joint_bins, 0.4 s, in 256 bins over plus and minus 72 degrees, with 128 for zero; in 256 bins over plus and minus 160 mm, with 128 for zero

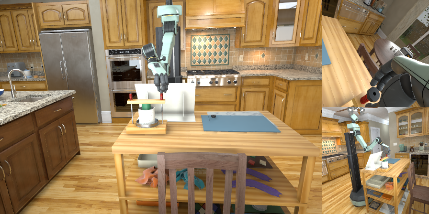R joints 22 33 91 23 -94 -33, 705 -147 261, -1 -1 -100, 94 33 -1, 40, tips 19 26 149, 31 86 150, 8 86 150, -14 48 80. Torso joints 842. Base. Camera 1943 -246 496, -96 7 -27, 9 100 -3

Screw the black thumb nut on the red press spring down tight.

132 146 94 151 110 69 63 128 133 128 128 123 128 128 122 128 128 128 128 128 128 128 128
